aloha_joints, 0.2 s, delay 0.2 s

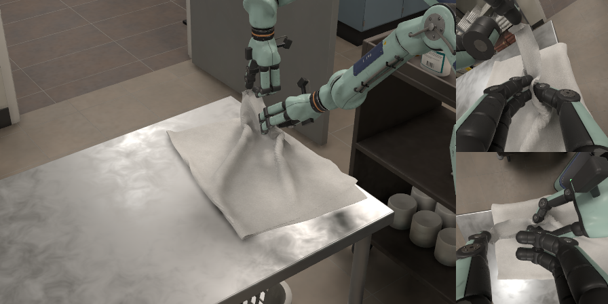R joints 4 44 -1 74 -41 75 -139, 687 -306 136, -3 4 -100, -54 84 5, 53, tips 0 -92 177, 15 -16 152, -15 -16 151. L joints -62 78 -27 85 66 -18 27, 671 -297 52, 74 -26 -62, -62 -62 -48, 0, tips 0 6 177, 15 -6 179, -15 -5 179. Torso joints 584. Camera 483 1478 1191, 14 -81 -57, -99 -17 0
[-1.089, 1.356, -0.475, 1.478, 1.152, -0.316, 0.480, 0.00, 0.000, 0.006, 0.177, 0.015, -0.006, 0.179, -0.015, -0.005, 0.179, 0.070, 0.775, -0.013, 1.287, -0.712, 1.314, -2.430, 0.35, 0.000, -0.092, 0.177, 0.015, -0.016, 0.152, -0.015, -0.016, 0.151, 0.584]

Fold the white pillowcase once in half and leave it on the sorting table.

[-1.079, 1.351, -0.463, 1.488, 1.131, -0.329, 0.496, 0.00, 0.000, -0.019, 0.163, 0.015, 0.014, 0.168, -0.015, 0.015, 0.169, 0.058, 0.750, -0.014, 1.353, -0.737, 1.238, -2.423, 0.35, 0.000, -0.092, 0.177, 0.015, -0.016, 0.151, -0.015, -0.016, 0.151, 0.584]
